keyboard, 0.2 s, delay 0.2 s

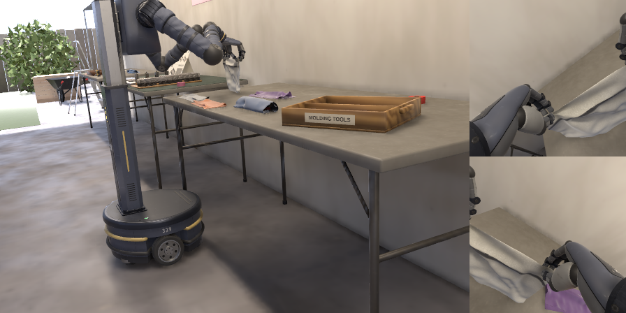R 8 100 2448, 19 97 14, 92 -22 32, 0, tips 16 44 121, 21 58 125, 4 57 124, -12 54 121, -28 56 110. L -60 98 2643, 24 97 1, -92 23 -32, 0, tips 17 -42 122, 21 -58 125, 4 -57 124, -13 -54 122, -28 -55 109. Base. Camera 1086, -2 25 97, 100 8 0

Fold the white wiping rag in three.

R> d15 f11 w7 j1 thumb 0 1 0 L> d16 f12 w6 j1 x1
